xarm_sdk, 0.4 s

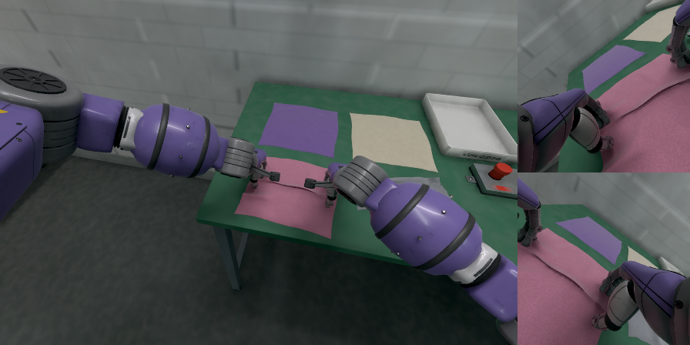R 529 -93 22, 1 0 -100, 100 -4 1, 44, tips 15 17 124, 24 77 125, 6 76 125, -10 41 66. L 544 107 15, 1 0 -100, -100 4 -1, 22, tips 15 -28 124, 24 -65 125, 6 -65 125, -10 -40 66. Base. Head 12 50. Camera 139 16 540, 63 13 -77, 21 -98 0
right.set_servo_cartesian([529.4, -93.2, 22.3, 179.3, -0.2, 87.7])
right.set_gripper_position(392)
right.move_thumb(14.7, 17.3, 124.4)
right.move_index(23.8, 76.8, 125.3)
right.move_middle(5.9, 76.4, 124.9)
right.move_ring(-9.9, 40.7, 66.0)
left.set_servo_cartesian([543.8, 106.7, 14.9, -179.3, 0.0, -92.4])
left.set_gripper_position(194)
left.move_thumb(15.1, -28.3, 124.3)
left.move_index(23.6, -65.1, 125.3)
left.move_middle(6.5, -65.4, 124.8)
left.move_ring(-10.0, -40.1, 66.3)
base.move(0.0, 0.0, 0.0)
head.move(12.0, 50.1)

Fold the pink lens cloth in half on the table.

right.set_servo_cartesian([529.0, -93.9, 12.4, 179.3, -0.2, 87.6])
right.set_gripper_position(395)
right.move_thumb(14.9, 17.0, 124.4)
right.move_index(23.8, 76.8, 125.2)
right.move_middle(5.9, 76.4, 124.8)
right.move_ring(-9.9, 40.7, 66.1)
left.set_servo_cartesian([542.4, 107.2, 10.8, -179.3, 0.2, -92.4])
left.set_gripper_position(235)
left.move_thumb(14.1, -23.3, 126.2)
left.move_index(23.5, -65.3, 125.3)
left.move_middle(6.4, -65.6, 124.8)
left.move_ring(-10.0, -40.4, 65.8)
